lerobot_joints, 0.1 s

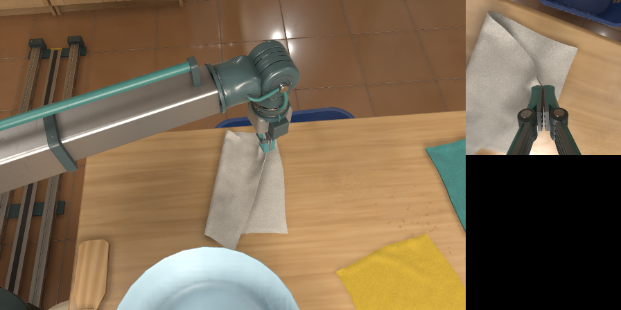R joints -17 91 243 224 0 -91 -94, 935 272 46, -1 0 -100, 93 36 -1, 0. Torso joints 629. Camera 854 -212 823, 1 51 -86, 100 -7 -3
{"j1.pos": -17.1, "j2.pos": 90.9, "j3.pos": 242.6, "j4.pos": 224.3, "j5.pos": 0.0, "j6.pos": -91.3, "j7.pos": -93.9, "grip.pos": 0, "t1.pos": 628.8}

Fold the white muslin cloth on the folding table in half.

{"j1.pos": -18.8, "j2.pos": 90.3, "j3.pos": 255.6, "j4.pos": 237.5, "j5.pos": 0.1, "j6.pos": -90.2, "j7.pos": -103.7, "grip.pos": 0, "t1.pos": 628.8}
